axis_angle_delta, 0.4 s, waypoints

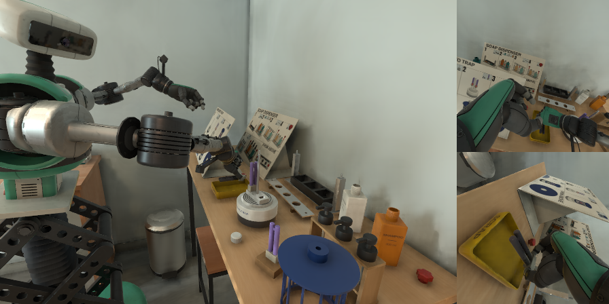R 626 -72 62, 59 -10 -80, 17 98 0, 15, tips 15 26 124, 15 68 125, 7 45 63, -10 42 56, -22 42 51. L 506 54 325, 21 -74 -64, -96 -27 0, 17, tips 15 -25 124, 16 -69 125, 7 -43 74, -10 -40 66, -22 -39 60. Camera 211 -812 442, 42 85 -31, 90 -44 0

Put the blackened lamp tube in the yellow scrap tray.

right position: 0.0 0.0 -0.4; rotation: 0.36 -0.47 -0.81 0.1; gripper: 0.0; thumb: 0.1 1.5 -0.4; index: 0.2 -1.6 -0.4; middle: 0.0 0.0 0.0; ring: 0.0 0.0 0.0; little: 0.1 -0.1 0.1
left position: 0.0 0.0 0.0; gripper: 1.7; thumb: 0.0 -0.1 0.0; index: 0.0 0.0 0.0; middle: -0.1 0.0 0.0; ring: 0.0 0.0 -0.1; little: 0.0 0.1 -0.1
